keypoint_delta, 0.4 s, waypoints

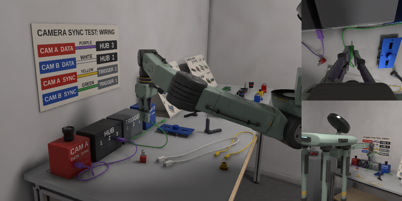R -20 353 1101, -3 100 2, 54 0 84, 11. Base. Camera 1330, 0 25 97, 100 0 0

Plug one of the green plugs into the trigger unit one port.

R468553480507500507493500491
